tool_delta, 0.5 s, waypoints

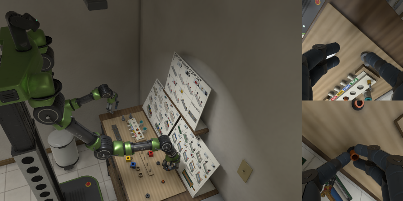R 158 1285 863, -12 99 3, -97 -12 22, 3, tips 0 -11 145, 12 11 146, -12 8 146. L -243 1228 1333, 0 100 0, 54 0 84, 39, tips 0 29 146, 12 -27 146, -12 -27 146. Base. Camera 1353, 2 65 76, 100 -4 0

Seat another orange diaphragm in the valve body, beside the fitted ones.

R405592486499500500497t500501499i500499499m500499500 L500500500500500500501t500500500i500500500m500500500 B500500500
